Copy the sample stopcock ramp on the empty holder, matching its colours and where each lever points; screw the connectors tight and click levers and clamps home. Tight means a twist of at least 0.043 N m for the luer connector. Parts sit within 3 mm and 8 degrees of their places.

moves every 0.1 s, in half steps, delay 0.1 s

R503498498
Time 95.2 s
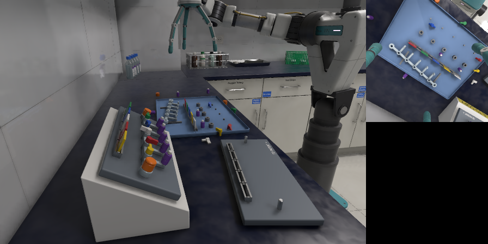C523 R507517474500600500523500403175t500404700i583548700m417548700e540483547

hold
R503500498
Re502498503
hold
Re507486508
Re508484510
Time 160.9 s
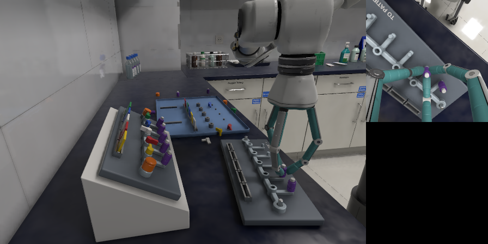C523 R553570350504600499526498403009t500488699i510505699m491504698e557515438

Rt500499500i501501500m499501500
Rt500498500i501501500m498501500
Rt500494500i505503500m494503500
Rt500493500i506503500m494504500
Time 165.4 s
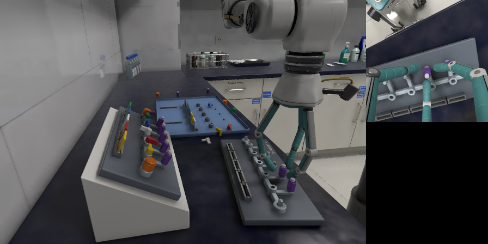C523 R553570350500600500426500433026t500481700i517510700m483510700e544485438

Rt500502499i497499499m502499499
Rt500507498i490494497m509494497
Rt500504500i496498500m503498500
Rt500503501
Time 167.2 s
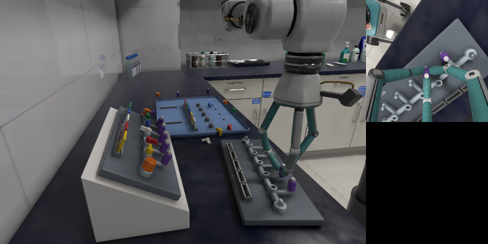C523 R553570350500600500400500491008t500489698i509505698m491506698e545488438

R503498501500656500500
R504498500498658501500
R504498500498658501500
R503498498498656501500
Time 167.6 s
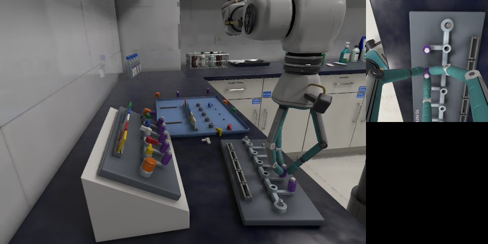C523 R553570350500600500426500568008t500489698i509505698m491506698e546492439

R503498498500656500500
R503498498500656500500
R503498498500656500500
R503498498500656500500
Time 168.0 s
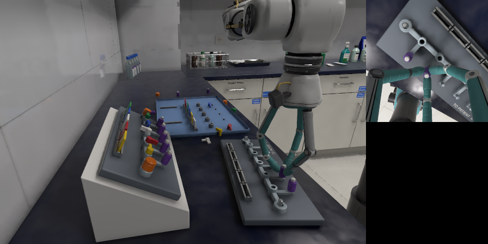C523 R553570350500600500500500600008t500489698i509505698m491506698e548496439

R503498498500656500500
R503498498500656500500t500511496i481490491
R502498499500654500500
R502498499500636500500e515534503
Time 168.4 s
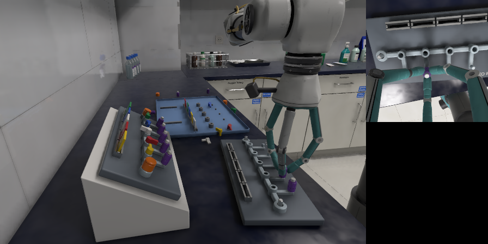C523 R553570350500600500574500568008t500489698i509505698m491506698e549500439

R503498498500616500500
R503498498501600502500
R503498498501590502500i480492491m516488492
R502498499501588502500t500507498i485497495m508490496
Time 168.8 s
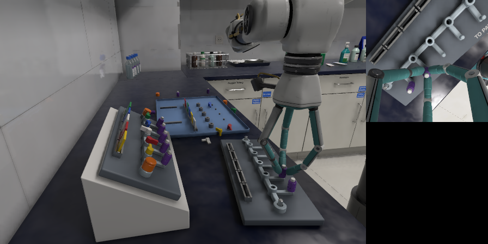C523 R554570350500600500599500511008t500489698i510503698m493507698e552505439

R503498501500586500500m507490496
R503498501500586500500i484498495
R503498501500586500500i484499495m507489496
R502498499500586500500t500508497i483499494m508487495
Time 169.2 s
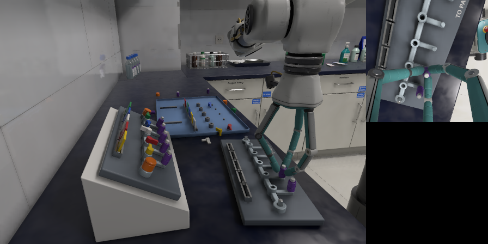C523 R554570350500600500594500466009t500488698i509502698m492507698e553508439

R501498497500586500500i486501495m508486495
R501498497500586500500i484501495m508485495
R502498499500586500500t500510497i482501494m509483494
R501498497501586502500t500512496i480500493m511481492
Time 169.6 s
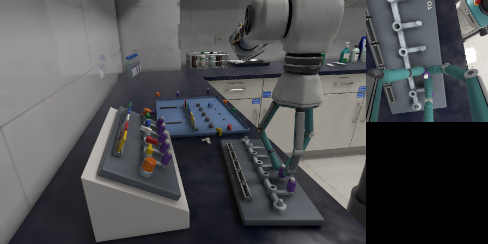C523 R554570350501600500569500428008t500488698i508501698m493508698e555511438

R501498497501588502500t500513496m511479492
R502500499501588502500i479502493m510478492
R499500498498584501500i481504494m509477492
R499500498498560501500
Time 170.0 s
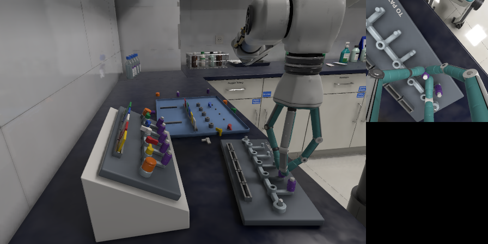C523 R554570350500600500530500405006t500489698i507500697m494509698e557514437

R497500499500536500500
Ri483507495m508476492
R496500500501506502500
hold
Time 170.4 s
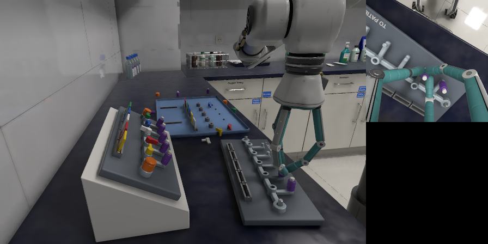C523 R554570350501600500509500400005t500489698i505499696m494509697e558516437

hold
Rt500513495i487499495
hold
Rt500510496i491499497m510489495
Rt500504499i497500499m502494499
Rt500499500i500501500m499500500
Rt500498500i500501500m498499500
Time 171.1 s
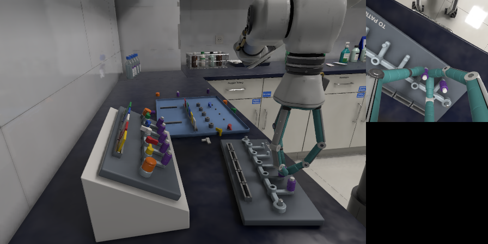C523 R554570350500600500509500400007t500488698i504506697m495510697e558516437

Rt500498500i500501500m497500500
Rt500498500i500500499m497500500
Rt500495501i505502500m494501501
Ri509503501m492500501
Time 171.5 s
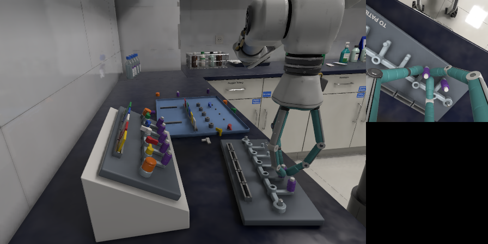C523 R553570350500600500509500400014t500485698i508508698m492510698e558516438

Rt500496501i511503502
Ri506501501m495500501
R504496500i502500501
R504488500500494500500
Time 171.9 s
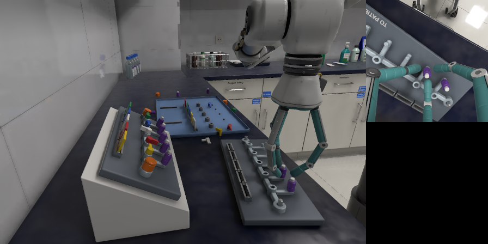C523 R553570350500600500509500400027t500480699i518511699m484510699e558516437

R504480500500486500500
R502480499500468500500
R502486499500448500500
R502492499500418500500
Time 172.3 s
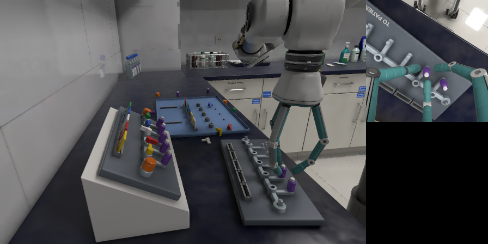C523 R553568350500600500518500402027t500480699i518511700m483511699e557514437

R503496498500392500500
R503498498500374500500
R502498499501364502500
R502498499501360502500
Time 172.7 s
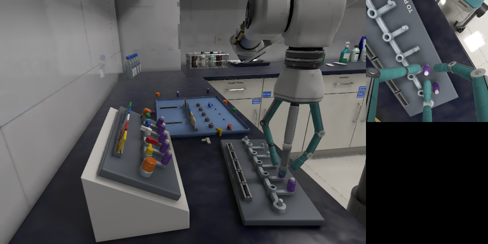C523 R554568350500600500567500426027t500480699i518511700m483511699e554509438

R503498501500358500500
R503498501500358500500
R503498501502358499500
R502498499500360500500
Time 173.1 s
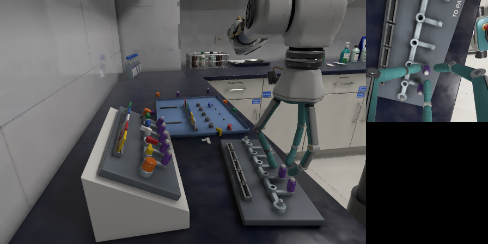C523 R553568350500600500600500492027t500480699i518511700m483511699e551504439

R503498498500362500500
R503506498500378500500
R502512499500400500500
R503514501500436500500
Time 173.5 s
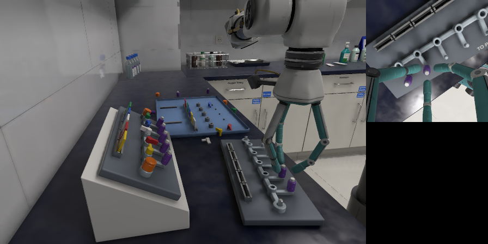C523 R553568350500600500581500559027t500480699i518511700m483511699e549500439

R503508501500466500500
hold
hold
hold
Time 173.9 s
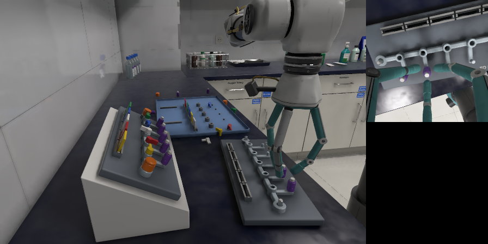C523 R553570350500600500567500574027t500480699i518511700m483511699e549499439

hold
Rt500502500i498498500m501499500
Rt500508500i493495500m506496500
Rt500503500i498499500m502498500
Rt500505498i493496497m507496498
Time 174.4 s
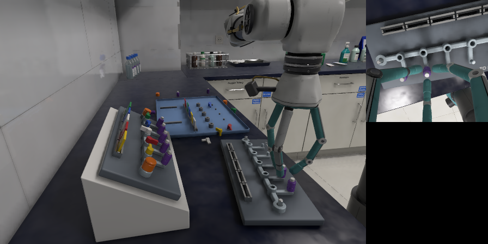C523 R553570350500600500567500574017t500486699i513507700m487508699e549499439

Rt500502500i498499500m501499500
Rt500503501i497498501m503498501
Rt500497501i503501501
Rm503498500
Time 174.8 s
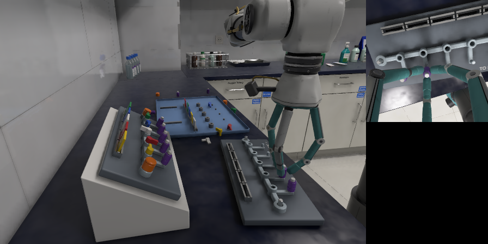C523 R553570350500600500567500574013t500487700i511507700m489506700e549499439

Rt500506498i493496497m505497497
Rt500513496i485492495m511494495
Rt500518494i479488492m518490492
Rt500511497i486491495m513493495
Rt500510497m513492495
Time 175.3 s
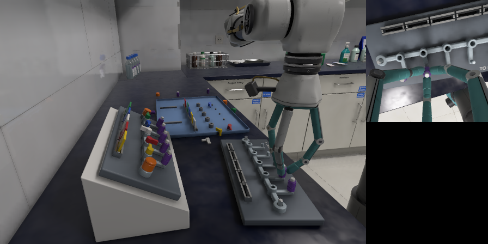C523 R553570350500600500567500574009t500489699i510506699m492505698e549499439

R503498498i486491494
R503500498500502500500
R502500499500518500500
R502500499500538500500
R502500499500570500500
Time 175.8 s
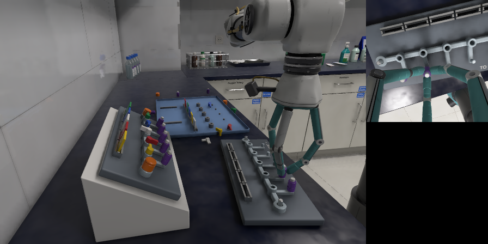C523 R553570350500600500572500569009t500489699i510506699m492505699e549500439

R502500499500594500500
R503500501501604502500t500511496i484492493
R503498501501604502500i482493493m511490494
R503498501500600500500i482496494m509488495
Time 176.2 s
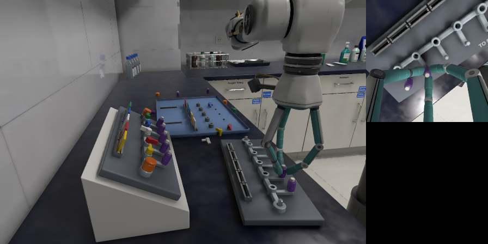C523 R553570350500600500597500526009t500489699i512502699m494508698e551503439

R503498501500598500500t500510497i481498494m508487495
R502498499500598500500i481499494m507486495e514530501
R503498498500598500500i481500494m506484495
R503498498500596500500i484503495m507482494
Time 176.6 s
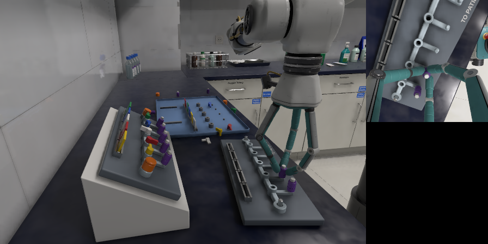C523 R553570350500600500597500474008t500489699i509500698m494509698e553507439

R503498498500596500500t500512495i481503494m508480493
R503498496500596500500t500514495i481504494m509478493
R502498495500598500500t500516494i479505493m509475492
R502498495499598503500i480506494m508474492
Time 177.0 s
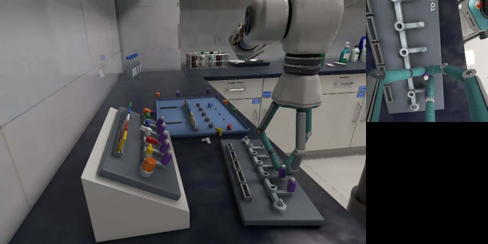C523 R554570351501600500572500430005t500490698i506498697m496510698e555511439

R499498494499598503500i482508495
R497498495499596503500
R497496495500592500500
R495498496500568500500
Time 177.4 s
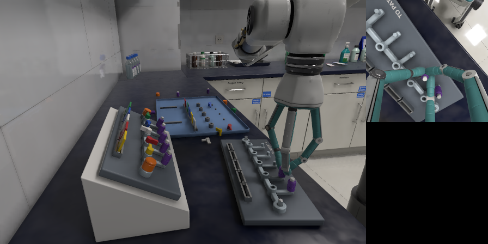C523 R555570350500600500529500404002t500491698i504501697m499509697e557515438

R494498497
R492500498499518503500
Rt500515495i484505496m506476493
hold
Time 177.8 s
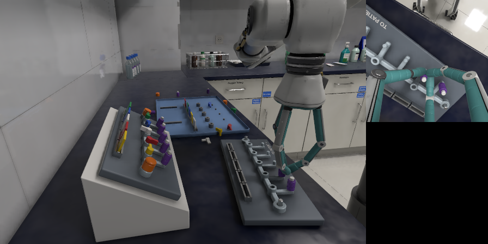C523 R555570350501600500511500401000t500492698i503502697m498508697e558516437

hold
hold
R492500498501478502500t500512495i489494495m508489495
R493500499501462502500t500504499i496498499m502494499
R493500499501460502500t500499500i500501500m499500500
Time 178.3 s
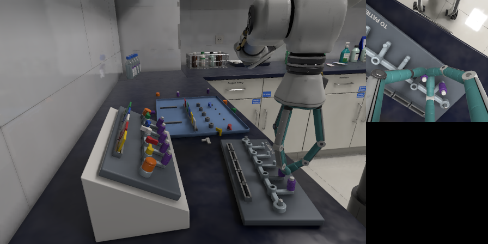C523 R555570350501600500518500402001t500491698i504501697m499509697e558515437

Rt500499500i500502500m498500500
Rt500499500i501502500m497500500
Rt500499499i500502499
Rt500495500i505504500m491501501
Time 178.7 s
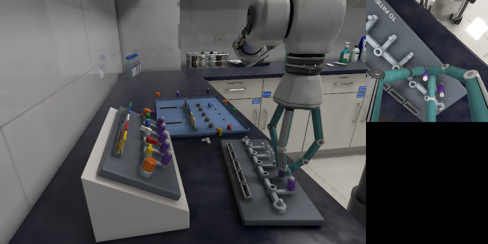C523 R554570350500600500529500404008t500488698i507503698m498511697e557514438

Rt500490500i510508501m485502502
Rt500490501i512508501m483501502
Rt500496501i507504501m490499502
R503492498i501500501m497498501
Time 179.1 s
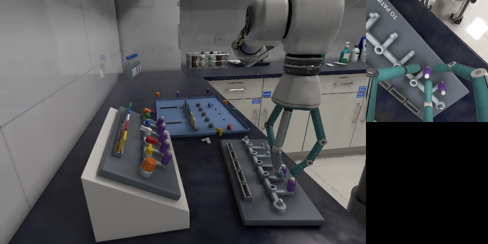C523 R553570350500600500529500404032t500478699i519511699m481512699e557514438

R503472498m501499500
R503450498
R503434498m501500500
R503432498
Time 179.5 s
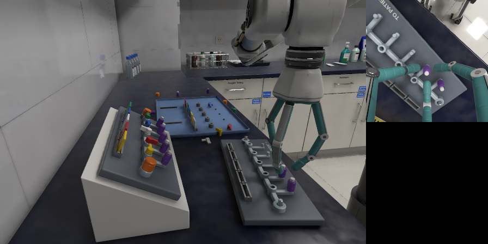C523 R554565350500600500530500404029t500479699i518510699m482511699e556512437

R502450499500500500500
hold
R503486501
hold
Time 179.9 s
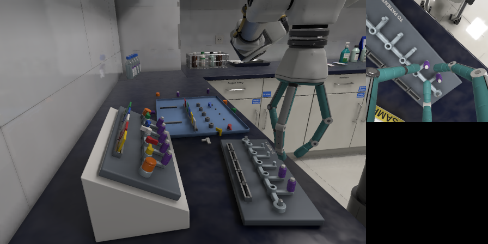C523 R553559350500600500530500404029t500479699i518510699m482511699e554510436

hold
hold
B500499501
B497492505
B492478512
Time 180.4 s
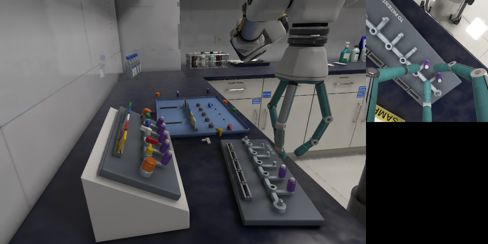C523 R554559350500600500530500405029t500479699i518510699m482511699e554510436

R502498503 B488463520
B485451526
B483445530
B482445530
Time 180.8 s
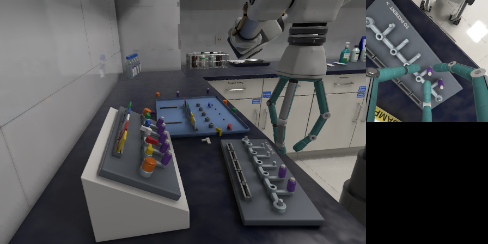C523 R554559359500600501536501407029t500479699i518510699m482511699e548510449

B484452527
B487464521
B493480512
hold
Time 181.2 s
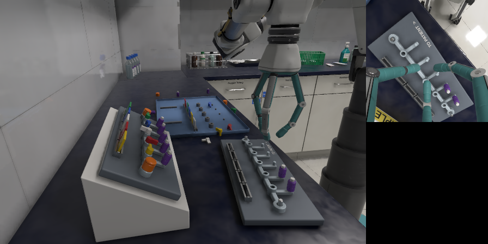C523 R552559373500600499542499409029t500479699i518510699m482511699e542510456

hold
hold
hold
hold
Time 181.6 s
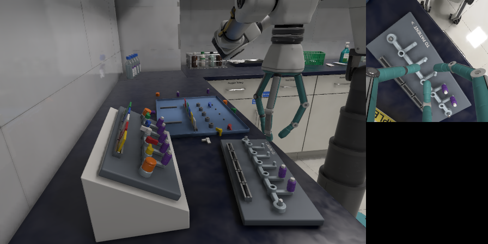C523 R554559369500600500542501409029t500479699i518510699m482511699e543510454

hold
hold
hold
hold
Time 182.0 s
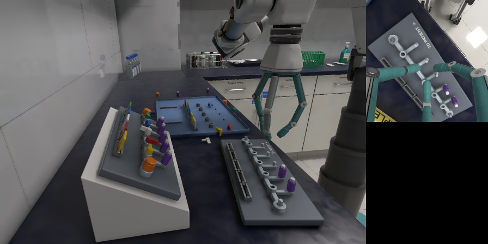C523 R553559372500600500542500409029t500479699i518510699m482511699e542510457

hold
hold
hold
hold
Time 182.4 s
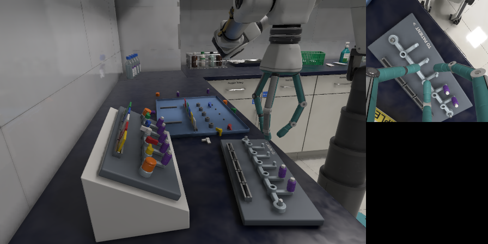C523 R553559371500600500542500409029t500479699i518510699m482511699e542510456

R484498520500506500500t500502500i499499500m501499500
R463500544500512500500t500504499i494497499m505497499
R434502578500520500500t500501500i499500500m501499500
R412504604500526500500
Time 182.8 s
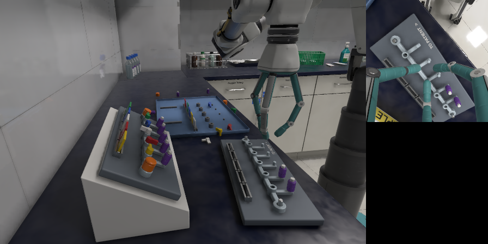C523 R550559375500600500539500408022t500482699i514508699m485509699e541510462

R394504623500532500500
R385504635500536500500
R380504638500536500500
R380506638500536500500
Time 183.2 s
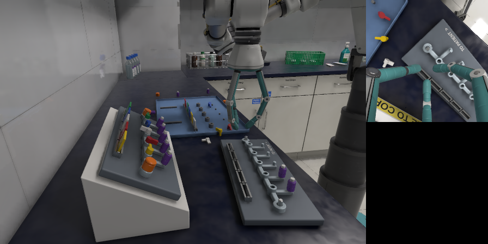C523 R533560393500600500523500403025t500481699i516510699m483509699e540507482

R380504638501536502500
R380504638501538502500
R380504638501538502500
R381504640501538502500
